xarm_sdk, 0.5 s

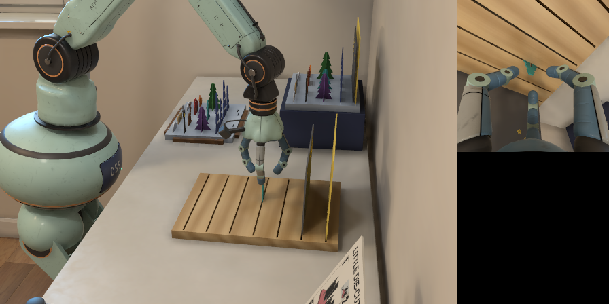R 482 -139 88, 0 3 -100, 1 100 3, 50, tips 0 -33 146, 29 17 147, -28 16 147. Base. Camera 629 -1349 712, -17 89 -43, 98 17 -3
arm.set_servo_cartesian([482.2, -139.2, 88.5, 178.1, 0.0, 179.2])
arm.set_gripper_position(299)
arm.move_thumb(0.0, -33.3, 146.3)
arm.move_index(28.5, 16.7, 146.6)
arm.move_middle(-28.1, 16.3, 146.7)
base.move(0.0, 0.0, 0.0)

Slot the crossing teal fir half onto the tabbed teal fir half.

arm.set_servo_cartesian([483.1, -137.9, 48.3, 178.1, 0.2, 179.1])
arm.set_gripper_position(301)
arm.move_thumb(0.0, -33.2, 146.3)
arm.move_index(28.6, 16.8, 146.6)
arm.move_middle(-29.0, 17.0, 146.5)
base.move(0.0, -0.1, 0.0)
